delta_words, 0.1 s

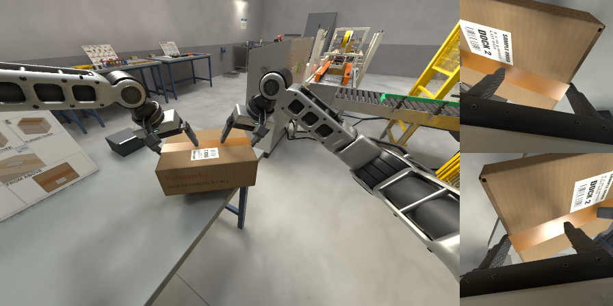R 28 277 418, -36 90 24, -92 -31 -22, 97. L -165 282 393, 22 92 33, -96 26 -6, 110. Base. Head -8 38. Camera 458, 0 62 79, 100 0 0

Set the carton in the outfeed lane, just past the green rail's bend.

R left 7 up 2 near 2 ccw 1 tipleft 2 close 2 L right 8 up 4 tipaway 1 cw 1 tipright 1 B498500488
